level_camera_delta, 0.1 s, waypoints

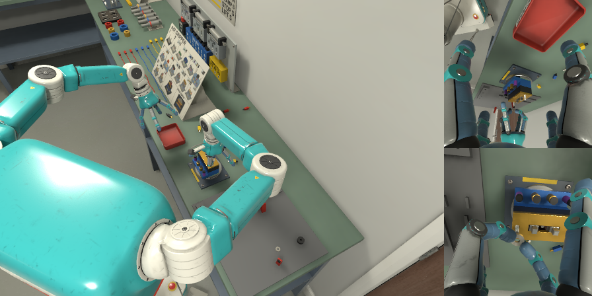R -8 936 702, 0 100 0, 22 0 98, 11, tips 0 -12 111, 86 0 117, 0 13 111, -82 0 119. L -228 889 868, 37 90 -25, -14 32 94, 126, tips 0 73 123, 73 0 123, 0 -73 123, -73 0 123. Base. Camera 1057, 2 77 63, 100 -3 0

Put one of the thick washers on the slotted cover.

R501503500499500499489t500504498i501500500m500495496r500500500 L501500500500501500500 B499500501
